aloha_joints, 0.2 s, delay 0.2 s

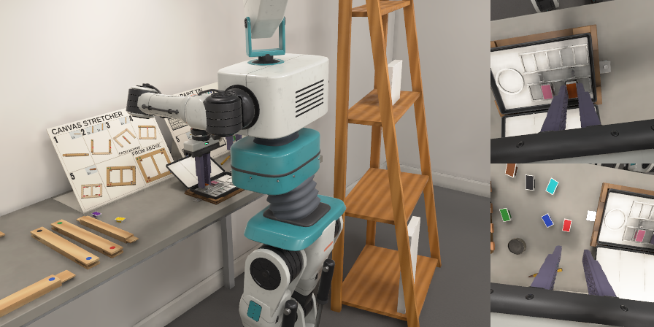R joints 65 64 -68 116 -100 94 -124, 398 -298 106, 0 0 -100, 11 99 0, 40. L joints 89 -4 -110 85 -89 70 -98, 383 -82 34, 0 0 -100, 11 99 0, 18. Torso joints 400. Base. Camera -686 1243 745, 52 -78 -35, -84 -55 -4
[1.553, -0.073, -1.913, 1.475, -1.553, 1.230, -1.708, 0.14, 1.128, 1.125, -1.181, 2.033, -1.744, 1.641, -2.162, 0.31, 0.400, 0.000, 0.000, 0.000]

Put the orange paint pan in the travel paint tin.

[1.550, -0.072, -1.917, 1.480, -1.559, 1.225, -1.702, 0.10, 1.128, 1.125, -1.181, 2.033, -1.744, 1.641, -2.162, 0.31, 0.400, 0.000, 0.000, 0.000]
